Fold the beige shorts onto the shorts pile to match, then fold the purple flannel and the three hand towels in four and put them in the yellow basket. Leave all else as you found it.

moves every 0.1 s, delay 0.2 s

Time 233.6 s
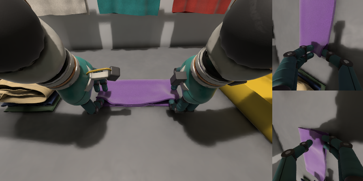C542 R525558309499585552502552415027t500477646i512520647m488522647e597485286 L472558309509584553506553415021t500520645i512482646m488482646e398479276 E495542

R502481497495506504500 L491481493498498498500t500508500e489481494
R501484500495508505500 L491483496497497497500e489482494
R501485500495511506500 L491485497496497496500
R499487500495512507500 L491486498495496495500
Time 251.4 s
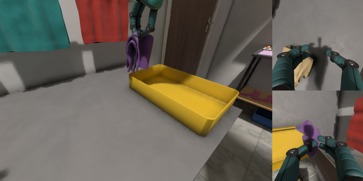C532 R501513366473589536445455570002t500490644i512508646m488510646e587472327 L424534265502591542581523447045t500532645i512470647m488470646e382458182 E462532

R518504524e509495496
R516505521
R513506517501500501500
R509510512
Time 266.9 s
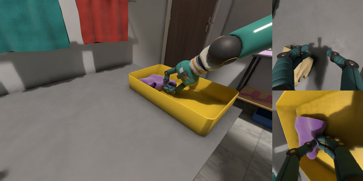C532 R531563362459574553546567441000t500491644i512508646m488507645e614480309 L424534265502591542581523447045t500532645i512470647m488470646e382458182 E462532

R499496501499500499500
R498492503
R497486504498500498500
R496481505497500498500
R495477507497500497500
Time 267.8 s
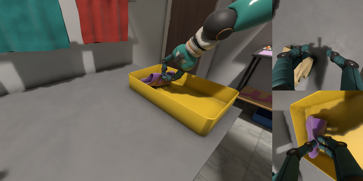C532 R528552365463579548549561437000t500491644i512508646m488507645e611471312 L424534265502591542581523447045t500532645i512470647m488470646e382458182 E462532

R495474506497500498500
R495472506498500499500
R495471507498500499500
R495473507498500498500
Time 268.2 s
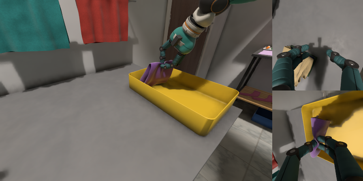C532 R526541368466583544551555434000t500491644i512508646m488507645e609464313 L424534265502591542581523447045t500532645i512470647m488470646e382458182 E462532

R495474507498500498500
R494476508498500498500
R492478510498500498500
R490482511
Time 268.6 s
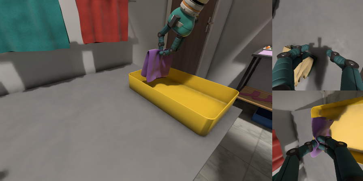C532 R523527371468586541553552433000t500491644i512508646m488507645e608461314 L424534265502591542581523447045t500532645i512470647m488470646e382458182 E462532

R490484514500500500500
R487485517501500501500
R485486519502500501500
R484488520502500501500
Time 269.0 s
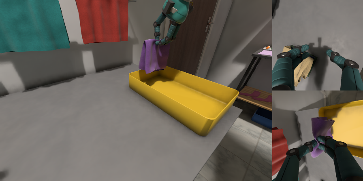C532 R519519377469586540553550432000t500491644i512508646m488507645e604463317 L424534265502591542581523447045t500532645i512470647m488470646e382458182 E462532

R483491521
R483496522501500501500
R483501522502500501500
R482505523502500501500
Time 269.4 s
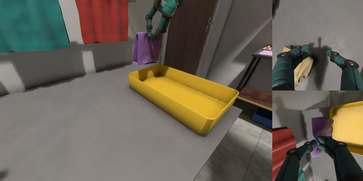C532 R513515384468585541553552433000t500491644i512508646m488507645e596467323 L424534265502591542581523447045t500532645i512470647m488470646e382458182 E462532

R482508522502500501500
R487511516502500501500
R494514508502500501500
R502520499
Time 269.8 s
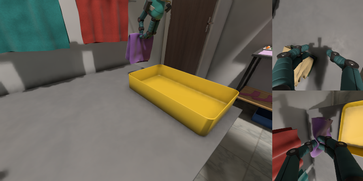C532 R504517395466584543552554434000t500491644i512508646m488507645e586473328 L424534265502591542581523447045t500532645i512470647m488470646e382458182 E462532

R507524492
R510521488501500501500
R512515485
R514510482501500501500
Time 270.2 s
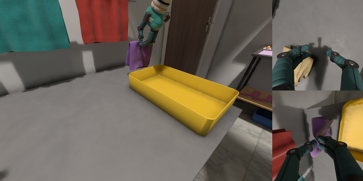C532 R505526394466583544551556435000t500491644i512508646m488507645e586477327 L424534265502591542581523447045t500532645i512470647m488470646e382458182 E462532

R516508479502500501500
R517508478501500502500
R517508479501500502500
R516510480501500501500
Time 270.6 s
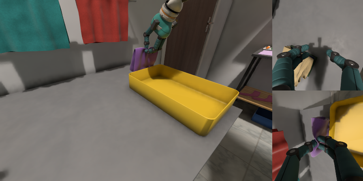C532 R511531386464581546550558436000t500491644i512508646m488507645e596476323 L424534265502591542581523447045t500532645i512470647m488470646e382458182 E462532

R514512482501500501500
R512513484501500501500
R511512486
R508509490
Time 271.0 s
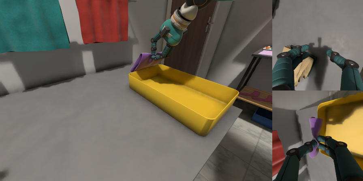C532 R518536377463580548549560437000t500491644i512508646m488507645e604471318 L424534265502591542581523447045t500532645i512470647m488470646e382458182 E462532

R505506494501499500500
R503504497
R501502498500500500500
hold
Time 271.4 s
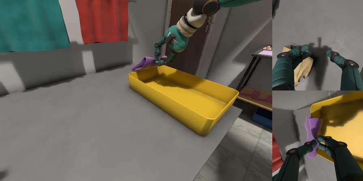C532 R521539374462579548549561438000t500491644i512508646m488507645e607470315 L424534265502591542581523447045t500532645i512470647m488470646e382458182 E462532

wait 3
R501501500
R502504498
R504507496501500501500
R505509495
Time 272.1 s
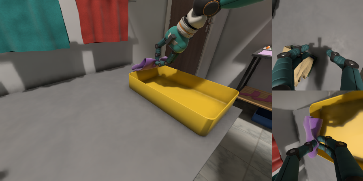C532 R521539373462579548549561438000t500491644i512508646m488507645e608470315 L424534265502591542581523447045t500532645i512470647m488470646e382458182 E462532

R506510494501500501500
R506512493501501501500
R506513492502501501500
R506513492502500501500
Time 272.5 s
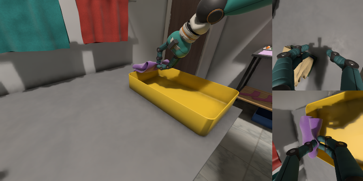C532 R523543371461578549548563439000t500491644i512508646m488507645e609470314 L424534265502591542581523447045t500532645i512470647m488470646e382458182 E462532

R506513493501500501500
R505513493501500501500
R505513493501500501500
R505513493501500501500
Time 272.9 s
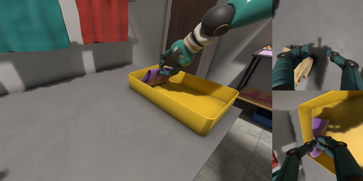C532 R526549368460576551546565440000t500491644i512508646m488507645e611472312 L424534265502591542581523447045t500532645i512470647m488470646e382458182 E462532

R505514493501500501500
R506514493501500501500
R506513493
R505512493
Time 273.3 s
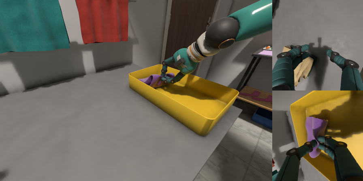C532 R528555365459575552545566441000t500491644i512508646m488507645e613475310 L424534265502591542581523447045t500532645i512470647m488470646e382458182 E462532

R505511494
R505510495
R504508496
R503506497
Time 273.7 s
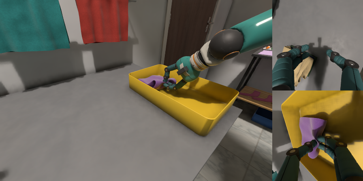C532 R531560362459574553545567441000t500491644i512508646m488507645e615478309 L424534265502591542581523447045t500532645i512470647m488470646e382458182 E462532

hold
hold
hold
hold
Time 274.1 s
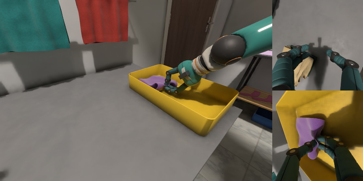C532 R532563360459574553545567441000t500491644i512508646m488507645e615480308 L424534265502591542581523447045t500532645i512470647m488470646e382458182 E462532

Rt500511495i500491496m500493497
Rt500506498i500496498m500497499
R499500499t500494501i500507501m500508501
R500499498t500492501i500509501m500510501
R501498497t500489501i500511501m500512501
R503497495t500486500i500515500m500515500
R506494492t500493500i500507500m500507500
R508491490499501500500t500489500i500512500m500511500
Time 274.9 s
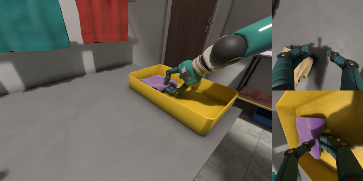C532 R532562360459574553545567441015t500483645i512515647m488515646e616479308 L424534265502591542581523447045t500532645i512470647m488470646e382458182 E462532

R507489490497502500500t500495500i500505500m500505500
R505485492496503500500t500492500i500508500m500509500
R504482494494504500500t500494500i500506500
R502482496493505500500m500505500
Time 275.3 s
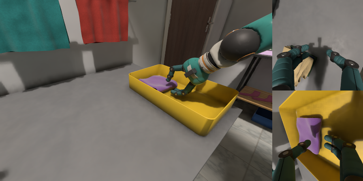C532 R535560356460575552544566440035t500473645i512526647m488525646e617473306 L424534265502591542581523447045t500532645i512470647m488470646e382458182 E462532

R499482499493506500500
R497482501492507500500
R496483504492508500500
R494483505492508500500
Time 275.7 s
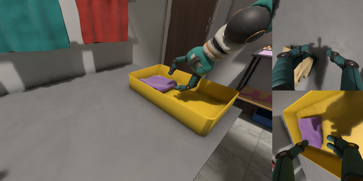C532 R536551354464580548539560430049t500466645i512532647m488532646e616462307 L424534265502591542581523447045t500532645i512470647m488470646e382458182 E462532

R492484506492507500500
R492486507493507500500
R493489506494506500500
R494492505495504500500
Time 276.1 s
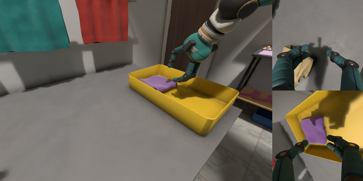C532 R533544356469586541530550419050t500466645i512533647m488533646e614459308 L424534265502591542581523447045t500532645i512470647m488470646e382458182 E462532

R495496503
R498498501
hold
R500500500
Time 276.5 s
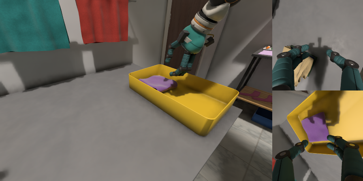C532 R531540358471588537525544414050t500466645i512533647m488533646e612461310 L424534265502591542581523447045t500532645i512470647m488470646e382458182 E462532

hold
R500500502499501501500
R501500505497501502500
R501501510496500503500t500499500i500501500m500501500
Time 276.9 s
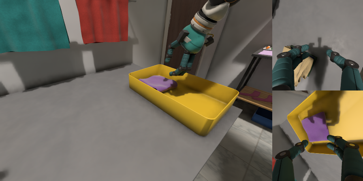C532 R531540358471588537525544414050t500466645i512533647m488533646e612461310 L424534265502591542581523447045t500532645i512470647m488470646e382458182 E462532

R502501514494500505500
R502501518492500506500t500498500i500502500m500502500
R502501522491500507500
R502501523490501508500t500498500i500503500m500502500
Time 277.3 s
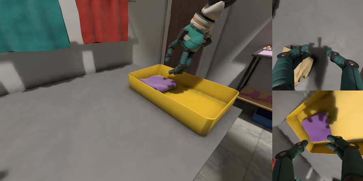C532 R531540363466589530521538410051t500465645i512533647m488533646e612462310 L424534265502591542581523447045t500532645i512470647m488470646e382458182 E462532

R503501523490501508500i500502500m500502500
R503502523490501508500t500498500i500502500m500503500
R502502524490501508500m500502500
R502502522491500507500t500498500i500502500m500502500
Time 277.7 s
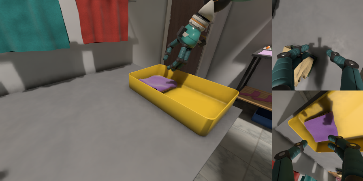C532 R532541372456588517516526405055t500464645i512536647m488535646e611468312 L424534265502591542581523447045t500532645i512470647m488470646e382458182 E462532

R502502519492500506500
R501501515494500505500t500498500i500502500
R501501511495501504500m500501500
R501501507497501502500
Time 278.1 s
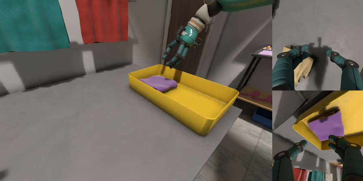C532 R533541381446584505514515402058t500462645i512537647m488537646e605478316 L424534265502591542581523447045t500532645i512470647m488470646e382458182 E462532

R500500502499500501500
R500500500
hold
hold
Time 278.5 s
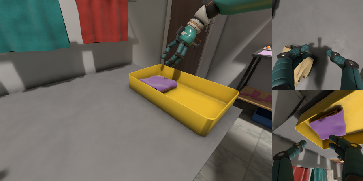C532 R533541384444583502513511402060t500461645i512538647m488538646e602482318 L424534265502591542581523447045t500532645i512470647m488470646e382458182 E462532

E509496
E533483
E565466
E595450
E611442
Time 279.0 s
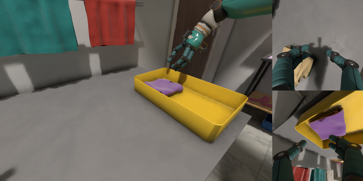C530 R544542380444583506506511401060t500461645i512538647m488538646e609483310 L427534270505591542577523441045t500532645i512470647m488470646e378459191 E466530

E608443
E587454
E553472
hold
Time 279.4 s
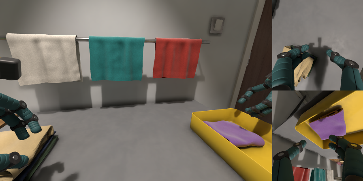C516 R605547344453583530461511408060t500461645i512538647m488538646e632487252 L451539297523591535543523413045t500532645i512470647m488470646e373464247 E492516

hold
hold
hold
hold
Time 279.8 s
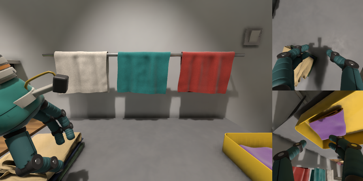C512 R619548329457583536450511414060t500461645i512538647m488538646e633489234 L460540303527591532531523408045t500532645i512470647m488470646e376465263 E500512

hold
B502500500
B511500500
B524500500
B532500500
B530500500
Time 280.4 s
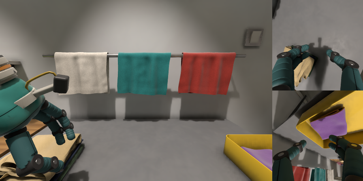C512 R619548329457583537450512414060t500461645i512538647m488538646e633489234 L460540303527591533531524408045t500532645i512470647m488470646e376465263 E500512

B516500500
hold
hold
hold
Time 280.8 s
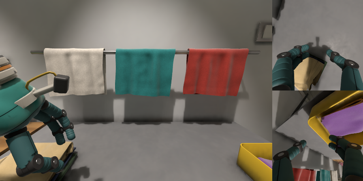C513 R619549328457583536450511414060t500461645i512538647m488538646e633488233 L460541302527591531531522408045t500532645i512470647m488470646e376465261 E500512

hold
hold
hold
hold
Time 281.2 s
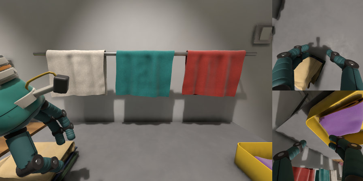C512 R619548329457583536450511414060t500461645i512538647m488538646e633489234 L460541303527591532531523408045t500532645i512470647m488470646e376465263 E500512

hold
hold
R497496502501500499500 L501496503
R494489502 L503490505501500501500
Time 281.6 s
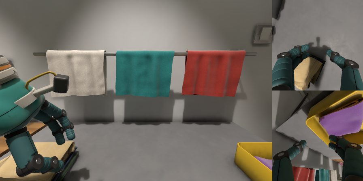C512 R619548329457583536450511414060t500461645i512538647m488538646e633489234 L460540303527591532531523408045t500532645i512470647m488470646e376465263 E500512

R490482503502500497500 L505485508502501502500
R486478506503499496500t500501500i500499500m500499500 L506481511502501502500m500499500
R483473508504499496500 L507477513502501502500
R480470508504499496500 L508474515503501503500
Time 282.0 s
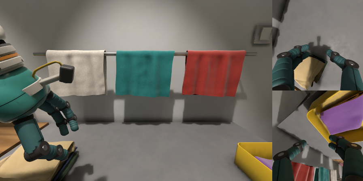C512 R617544330459583538450514415060t500461645i512538647m488538646e634486234 L461536305526591533530525408045t500532645i512470647m488470646e377463264 E500512

R479470507504499495500 L509474516503502503500
R480470508504499495500 L509474517502502503500t500501500i500499500
R479471509504499495500t500501500i500499500 L508475517502501503500
R479472509504499495500 L507475517503501502500e510486505
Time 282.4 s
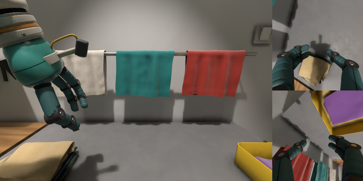C512 R608531333465583542453523415059t500462645i512537647m488537646e634480234 L465525311523590536527530409045t500532645i512470647m488469646e381458267 E500512

R478472509504499495500t500505500i500496500m500497500 L507476517503501502500
R477473509504499495500t500501500i500499500m500500501 L507476517503501503500i500499500m500499500
R477475509504499495500t500505500i500496500m500496500 L508477517503501503500
R477475510504499495500t500499500i500501500m500499500e494493514 L507478518503501503500
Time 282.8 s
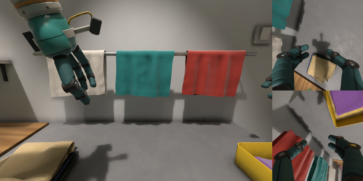C512 R598517338471583548457533416055t500464645i512536647m488536646e633476237 L468513320520590540524535409047t500533645i512469647m488469646e386453270 E500512

R476475510503499496500 L507478518503502503500
R476476509503499496500i500501500 L507478518502502503500t500501500
R475477509501497495500t500499500 L507479518501502502500
R474475510500496495500 L508477518501502502500
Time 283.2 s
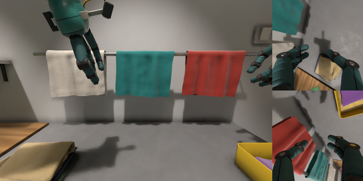C512 R587506342477582552460541418054t500464645i512535647m488534647e630474244 L472503328517589543520539410047t500533645i512468647m488468646e392449273 E500512

R472474511500496495500 L508476518500502503500
R472474511499497495500t500501500i500499500m500499500 L508476518500503503500
R472474511499497495500m500499500 L507476519500503503500
R470475511500496495500 L507476519500502503500i500499500m500499500
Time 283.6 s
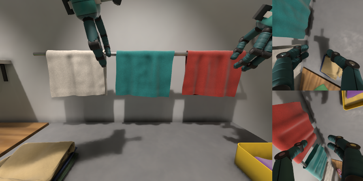C512 R577496346480584551467544416054t500464645i512535647m488535647e624472255 L475494335515589542516540410048t500533645i512468647m488468646e399445277 E500512

R470476512500496495500i500499500 L507478519500502503500
R471478513500496495500 L507479519500502503500
R470480513500496495500t500501500i500499500 L506482520500503503500
R470482513500496495500 L506484521501503503500
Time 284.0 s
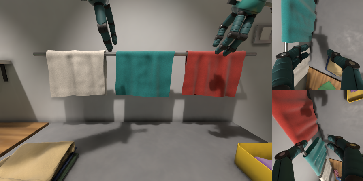C512 R564485351484586549476545414053t500464645i512535647m488534647e613468268 L478484343513590541511540409048t500533645i512468647m488468646e408442280 E500512

R471485514500497495500t500504500i500497500m500497500 L505487522501502503500
R471489515499497495500t500501500i500499500m500499500 L505489523500502503500t500501500
R471493516500496495500 L504493524500502502500
R471496518500496496500t500499500 L503496525500502502500
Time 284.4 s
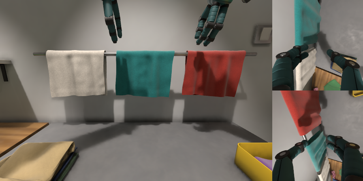C512 R550476358488587548485546412050t500466645i512533647m488533647e600462278 L481476354510591541505540409049t500533645i512468647m488468646e418440283 E500512

R473498521499497497500 L502499527
R474499522499497497500 L502500529
R476502522499497497500 L501501528
R480503521500497498500 L500501525
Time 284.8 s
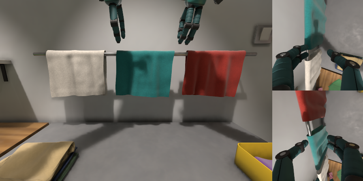C512 R539475365490588546492545411050t500466645i512533647m488533647e584458286 L482474364509591540501540408049t500534645i512468647m488468646e431442286 E500512

R486502517500498499500 L500501520
R490502511500499499500 L500501513
R495501505 L500501507
hold
